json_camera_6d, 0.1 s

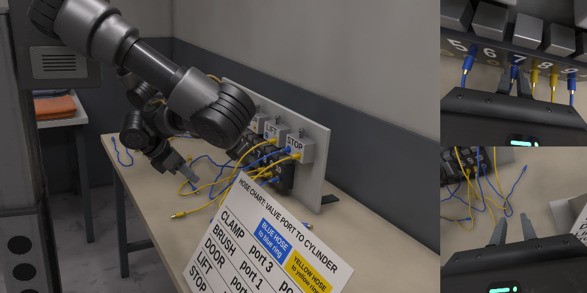R -76 77 1124, 62 56 55, 42 35 -84, 30. L 122 61 1525, 60 59 54, 41 35 -84, 15. Base. Camera 687, 3 -93 -37
{"right": {"position": [-0.076, 0.077, 1.124], "rotation": [0.664, -0.748, 0.023, 0.422, 0.349, -0.837], "gripper": 0.030}, "left": {"position": [0.122, 0.061, 1.525], "rotation": [0.685, -0.727, 0.036, 0.414, 0.349, -0.840], "gripper": 0.015}, "base": [0.000, 0.000, 0.000]}

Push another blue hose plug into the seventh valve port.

{"right": {"position": [-0.077, 0.077, 1.124], "rotation": [0.663, -0.748, 0.022, 0.422, 0.349, -0.837], "gripper": 0.030}, "left": {"position": [0.121, 0.060, 1.524], "rotation": [0.684, -0.728, 0.035, 0.415, 0.349, -0.840], "gripper": 0.027}, "base": [0.000, 0.000, 0.000]}
